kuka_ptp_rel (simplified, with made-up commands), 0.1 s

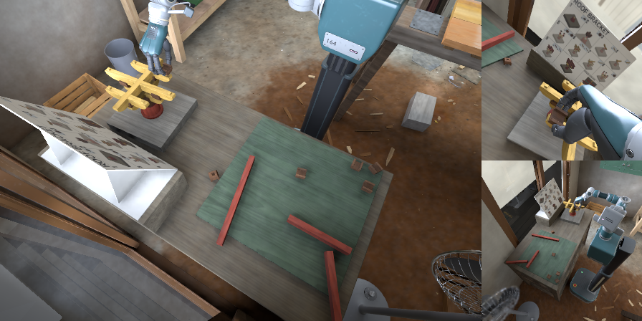R joints 82 97 -79 104 95 -56 -4, 460 -456 1074, 0 2 -100, 99 17 0, 29, tips 15 23 124, 24 68 125, 6 68 125, -10 43 56, -22 42 51. Torso joints 744. Base. Camera 870 167 1707, -38 -28 -88, -59 81 0

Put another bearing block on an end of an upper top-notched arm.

PTP_REL {A1 -0.02, A2 0.08, A3 -0.03, A4 0.07, A5 -0.10, A6 0.21, A7 -0.03}
GRIP(14.8)
